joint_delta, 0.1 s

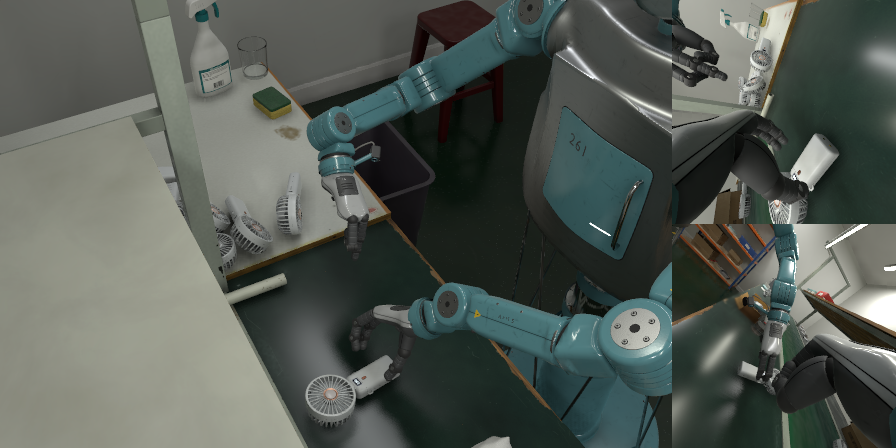R joints 29 40 -23 98 89 -65 -61, 477 -177 169, 19 29 -94, 20 92 33, 0, tips 29 51 84, 17 52 126, 6 44 80. L joints 71 17 -105 83 27 -30 12, 517 -26 63, 49 8 -87, -16 99 0, 62, tips 15 -8 124, 21 -85 125, 4 -85 125. Torso joints 339. Camera 871 598 1073, -31 -65 -69, -89 45 -3

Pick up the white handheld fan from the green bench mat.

Rt493497496i500497499m500499494 L500500500500500500500501t499500500i500499500m500500500
